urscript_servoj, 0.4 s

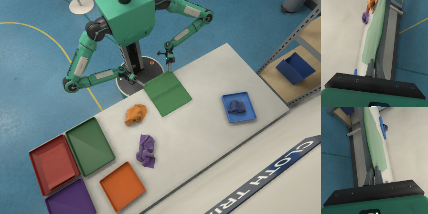R joints 30 56 -96 133 -56 -57 15, 392 -117 790, 85 47 -24, 28 0 96, 5. L joints 39 58 -107 133 -57 -59 20, 392 134 790, 84 -47 -25, -28 1 -96, 5. Torso joints 595. Base. Camera 1019 -326 2015, -31 17 -94, 53 85 -1
servoj([0.5286, 0.9737, -1.6810, 2.3153, -0.9806, -0.9876, 0.2594]) # right
rq_move(244) # right
servoj([0.6886, 1.0126, -1.8601, 2.3242, -1.0019, -1.0299, 0.3529]) # left
rq_move(243) # left
set_torso([0.595])
set_base([0.000, 0.000, 0.0000])

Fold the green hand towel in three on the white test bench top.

servoj([0.6697, 0.9986, -1.6426, 2.3990, -0.5447, -0.9523, 0.1428]) # right
rq_move(252) # right
servoj([0.8525, 1.0435, -1.8417, 2.4054, -0.5894, -0.9500, 0.2655]) # left
rq_move(245) # left
set_base([0.000, 0.000, -0.0001])
